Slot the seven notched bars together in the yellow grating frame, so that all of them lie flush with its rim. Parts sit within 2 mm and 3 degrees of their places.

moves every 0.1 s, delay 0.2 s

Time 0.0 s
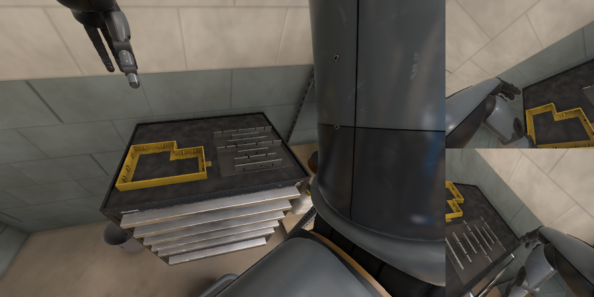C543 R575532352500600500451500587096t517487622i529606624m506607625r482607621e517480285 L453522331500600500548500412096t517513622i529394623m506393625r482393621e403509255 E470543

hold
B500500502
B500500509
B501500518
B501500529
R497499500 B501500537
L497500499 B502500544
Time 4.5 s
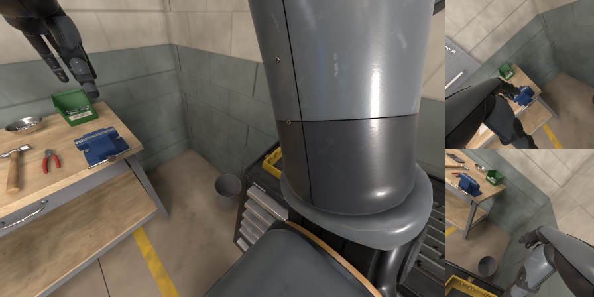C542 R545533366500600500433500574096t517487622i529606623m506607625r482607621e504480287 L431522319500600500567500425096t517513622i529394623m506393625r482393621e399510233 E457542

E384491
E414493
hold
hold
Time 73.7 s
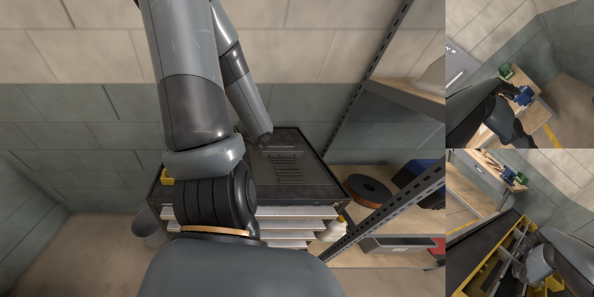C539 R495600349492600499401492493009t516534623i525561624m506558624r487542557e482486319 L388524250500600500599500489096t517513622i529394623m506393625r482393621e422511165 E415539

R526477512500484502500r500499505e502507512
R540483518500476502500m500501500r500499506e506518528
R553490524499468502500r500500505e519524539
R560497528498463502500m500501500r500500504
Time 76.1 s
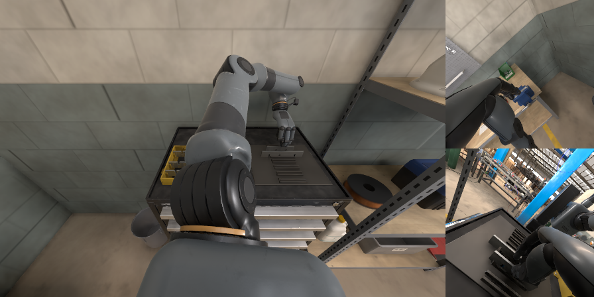C539 R566596380500599483505483402010t516534623i525560624m506560624r487540566e507525350 L388524250500600500599500489096t517513622i529394623m506393625r482393621e422511165 E415539

R500505500
R500505500
R500506500
R500505500
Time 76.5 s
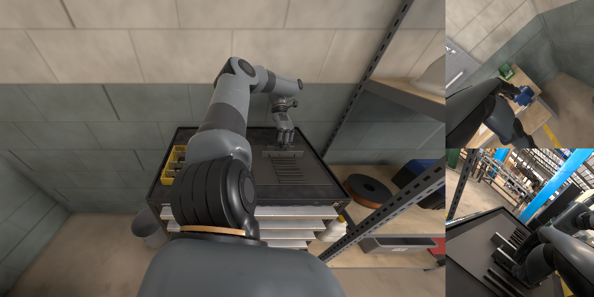C539 R566599380500598483505483402010t516534623i525560624m506560624r487540566e508526350 L388524250500600500599500489096t517513622i529394623m506393625r482393621e422511165 E415539

hold
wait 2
R500501499t501504500i500496500m500496500
hold
R500501500t500504500i500495500m500495500
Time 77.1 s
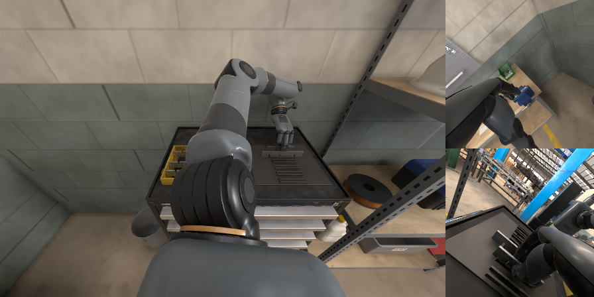C539 R566600380500598483505483402010t516534623i525560624m506560624r487540566e508527350 L388524250500600500599500489096t517513622i529394623m506393625r482393621e422511165 E415539

Rt500504500i500495500m500495500
Rt500499500i500501500m500495500
Rt501506498i500496498m500498498
Rt503521492i499489496m500492495r500500498
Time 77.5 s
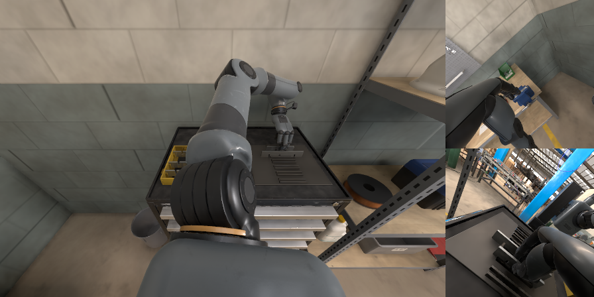C539 R566601380500598483505483402002t517537624i524556625m506555625r487540566e508527350 L388524250500600500599500489096t517513622i529394623m506393625r482393621e422511165 E415539

Rt505534483i499483492m500486491r500500497
Rt505535481i498481491m500484491
R500499499m500483490r500500497
R500495499r500500497
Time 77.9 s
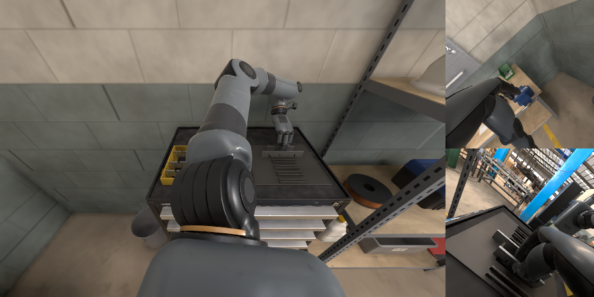C539 R566601380500598483505483402000t517539623i524555625m506554624r487541564e508527350 L388524250500600500599500489096t517513622i529394623m506393625r482393621e422511165 E415539

R500490500
R498483499501501500500r500500497
R495477496501504500500
R484474491500513500500
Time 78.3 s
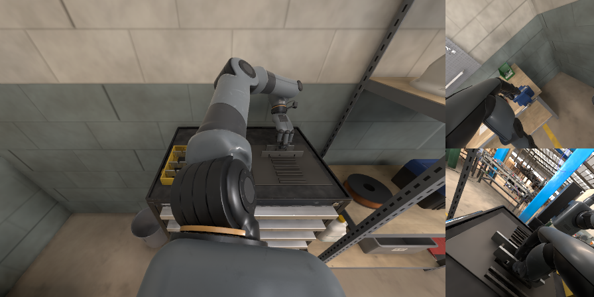C539 R566599380500599483505483402000t516540623i524555624m506554624r487541561e508526350 L388524250500600500599500489096t517513622i529394623m506393625r482393621e422511165 E415539

R472476484500522500500r500501498
R460481477501531500500
R451486472501538500500
R443492468501544500500i498480491r500501499
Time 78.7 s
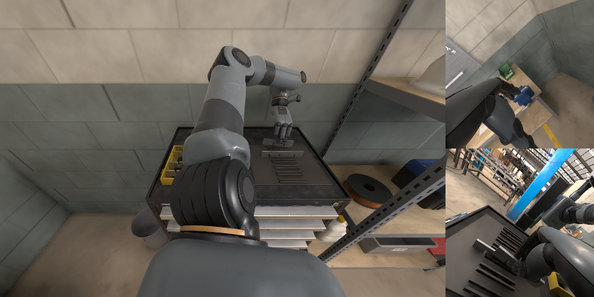C539 R559589376497599484487484402000t516540623i524555624m506554624r487541558e503519348 L388524250500600500599500489096t517513622i529394623m506393625r482393621e422511165 E415539

R439497466500547500500
R438499466500548500500
R440499466500547500500
R446501469500542500500e466475469
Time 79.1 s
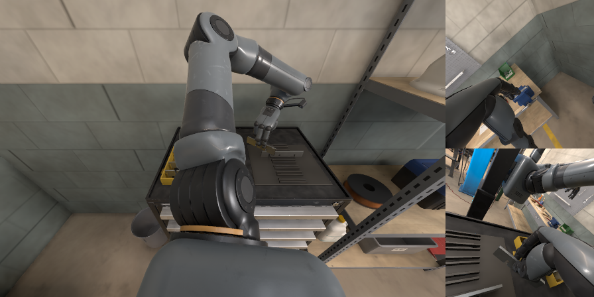C539 R536586364490599490433486428000t516540623i524555625m506554624r487542557e491506342 L388524250500600500599500489096t517513622i529394623m506393625r482393621e422511165 E415539

R454503474500535500500
R466505481500526500500
R478507487500517501500
R490509494500509501500
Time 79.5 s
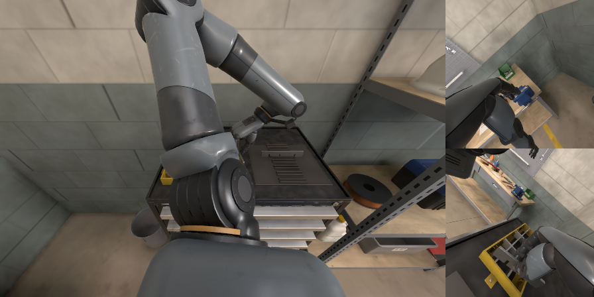C539 R512587351488599498403488480000t516540623i524555625m506554624r486542557e476495329 L388524250500600500599500489096t517513622i529394623m506393625r482393621e422511165 E415539

R497509499
R500506500
R500504500
hold
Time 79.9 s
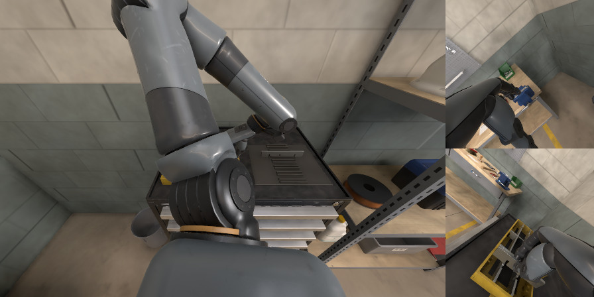C539 R506590348487599500401487496000t516540623i524555625m506554624r486542557e472494326 L388524250500600500599500489096t517513622i529394623m506393625r482393621e422511165 E415539

hold
hold
hold
R500500500501500499500
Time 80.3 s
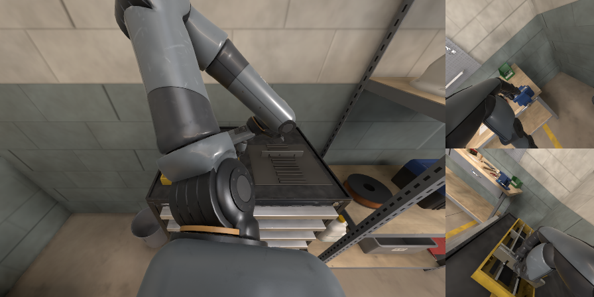C539 R506591348487599500401487496000t516540623i524555625m506554624r486542557e473494326 L388524250500600500599500489096t517513622i529394623m506393625r482393621e422511165 E415539

R500502500503499498500
R500503500
R500504500
R500505500501500500500
R501504499
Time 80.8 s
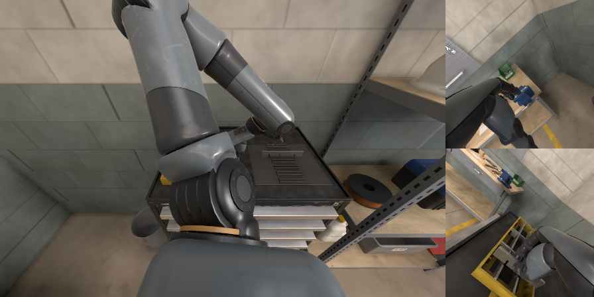C539 R506592348489599503401489495000t516540623i524555625m506554624r486542557e472494326 L388524250500600500599500489096t517513622i529394623m506393625r482393621e422511165 E415539

R501502497
R500501498499500500500
R500502500496500500500
R500503501495500500500
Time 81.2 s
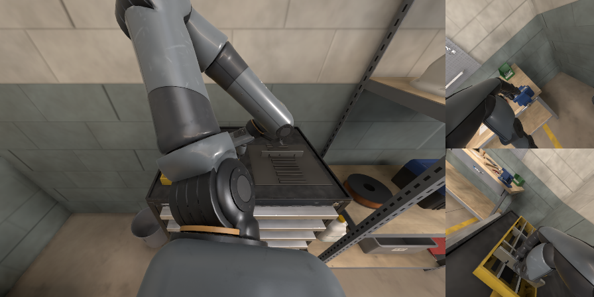C539 R506594348489599503401489495000t516540623i524555625m506554624r486542557e473494326 L388524250500600500599500489096t517513622i529394623m506393625r482393621e422511165 E415539

R500504501
R500505500
R500505500
R501505500
